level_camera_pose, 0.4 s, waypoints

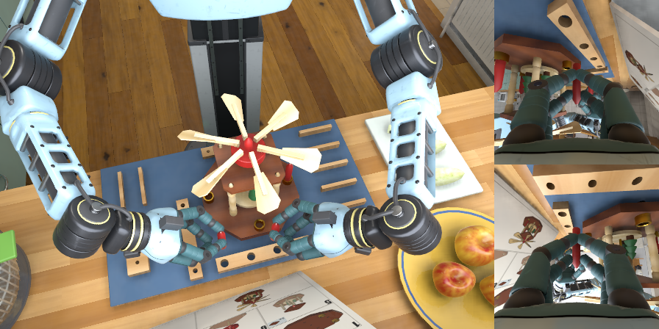R -65 645 228, 74 65 14, -19 1 98, 0, tips 19 -4 131, 19 7 131, -19 12 131, -19 -13 131. L 63 645 242, -73 66 20, -26 1 -97, 0, tips 19 5 130, 19 -6 130, -19 -12 131, -19 13 131. Base. Camera 738, 0 86 51, 100 0 0
R484661307574565514481501598000t500500500i500500500m500500500r500500500 L516661310427566520474501403000t500500500i500500500m500500500r500500500 B500500500

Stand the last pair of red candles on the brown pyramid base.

R476660314574565515480500598000t500506497i500491496m500489496r500511496 L513661313432566532458501409000t500494497i500510495m500512495r500488495
